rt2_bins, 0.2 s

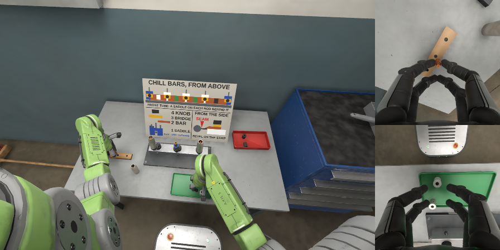R 337 -43 821, 0 0 -100, 0 100 0, 35, tips 18 -26 146, 18 26 146, -18 26 147, -18 -26 147. L 465 435 827, 0 0 -100, -87 -49 0, 9, tips 19 14 146, 18 -11 147, -18 -6 145, -18 6 145. Base. Head 5 55. Camera 105 8 1646, 57 5 -82, 9 -100 0

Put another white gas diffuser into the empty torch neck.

0 129 128 125 128 128 128 184 128 128 128 128 128 128 128 128 128 128 128 128 128 128 128 128 128 128 255 128 128 128 128 128 128 128 128 128 128 128 128 128 128 128 128 128
